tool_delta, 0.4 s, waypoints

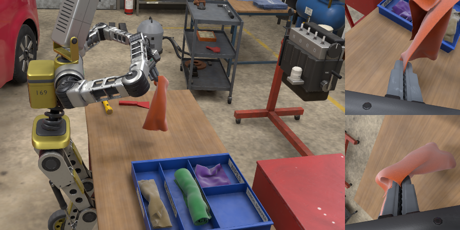R -14 753 1676, 44 88 17, -49 39 -78, 2. L -37 816 1818, 46 65 -60, -80 2 -60, 2. Base. Camera 1130, 4 49 87, 100 -7 0

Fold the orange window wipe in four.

R497503505500497521499 L504503483503488520501 B500500500
